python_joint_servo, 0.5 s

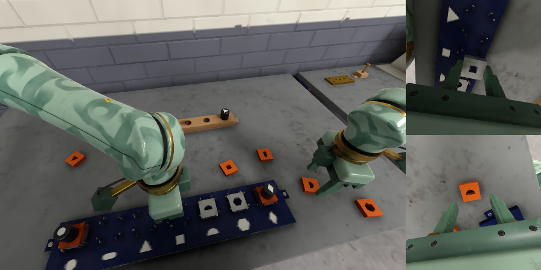R joints 92 73 -86 136 -130 108 126, 363 -289 57, 0 0 -100, -99 14 0, 60. L joints 113 23 -102 137 120 -92 65, 298 68 73, 0 0 -100, 96 27 0, 39. Torso joints 270. Base. Head 0 49. Camera 172 -1 442, 66 0 -75, 0 -100 0
right.servo_j([1.602, 1.266, -1.497, 2.365, -2.262, 1.889, 2.205])
right.gripper.move(0.060)
left.servo_j([1.973, 0.406, -1.788, 2.391, 2.092, -1.599, 1.137])
left.gripper.move(0.039)
torso.move(0.270)
base.move(0.000, 0.000, 0.000)
head.move(0.001, 0.851)

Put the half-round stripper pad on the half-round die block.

right.servo_j([1.547, 1.292, -1.513, 2.349, -2.294, 1.822, 2.227])
left.servo_j([1.938, 0.360, -1.796, 2.406, 2.041, -1.588, 1.138])
left.gripper.move(0.031)
head.move(0.004, 0.851)
